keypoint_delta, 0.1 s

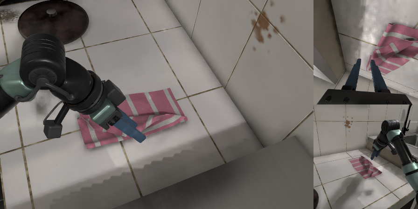R -1 498 269, 54 84 4, -46 26 85, 29. Camera 559, 7 83 56, 100 -9 0

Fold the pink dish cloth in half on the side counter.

R509500508486507488497502494
